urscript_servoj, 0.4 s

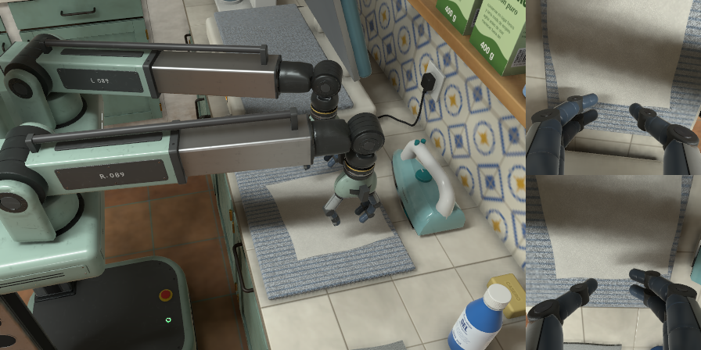R joints 10 95 218 0 -94 -14, 679 -280 978, 1 0 -100, 100 8 1, 41, tips 0 -29 145, 12 28 146, -12 28 146. L joints -24 95 250 0 -94 28, 665 -99 978, 1 0 -100, -100 -8 -1, 40, tips 0 29 146, 12 -28 147, -12 -28 147. Torso joints 658. Camera 339 -891 1816, 16 67 -72, 97 -23 0
servoj([0.1722, 1.6576, 0.218, -0.0007, -1.6475, -0.2509]) # right
rq_move(173) # right
set_thumb([0.000, -0.029, 0.145]) # right
set_index([0.012, 0.028, 0.146]) # right
set_middle([-0.012, 0.028, 0.146]) # right
servoj([-0.4128, 1.6529, 0.250, -0.0034, -1.6404, 0.4918]) # left
rq_move(173) # left
set_thumb([0.000, 0.029, 0.146]) # left
set_index([0.012, -0.028, 0.147]) # left
set_middle([-0.012, -0.028, 0.147]) # left
set_torso([0.658])

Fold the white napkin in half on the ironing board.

servoj([0.1711, 1.6000, 0.215, -0.0007, -1.5902, -0.2500]) # right
rq_move(172) # right
set_thumb([0.000, -0.030, 0.145]) # right
set_index([0.012, 0.029, 0.146]) # right
set_middle([-0.012, 0.029, 0.146]) # right
servoj([-0.4119, 1.5984, 0.248, -0.0033, -1.5860, 0.4913]) # left
rq_move(172) # left
set_thumb([0.000, 0.030, 0.146]) # left
